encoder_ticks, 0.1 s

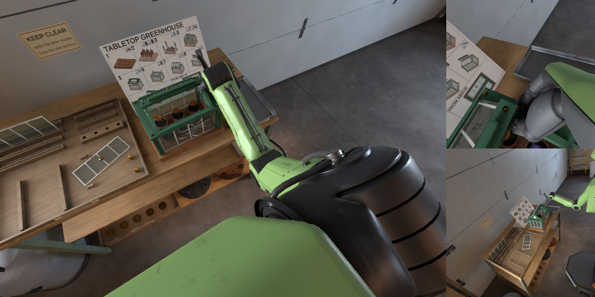R joints 22 13 95 -81 95, 631 -265 201, 56 41 -72, 22 -91 -35, 7, tips 15 35 124, 21 57 125, 4 59 125, -13 57 122. Torso joints 778. Base. Camera 107 -34 755, 42 -25 -87, -52 -85 0
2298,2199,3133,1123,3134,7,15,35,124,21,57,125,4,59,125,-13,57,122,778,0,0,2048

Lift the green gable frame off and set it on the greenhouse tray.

2299,2193,3133,1122,3136,0,20,62,113,20,44,119,4,51,122,-12,50,119,778,0,0,2048
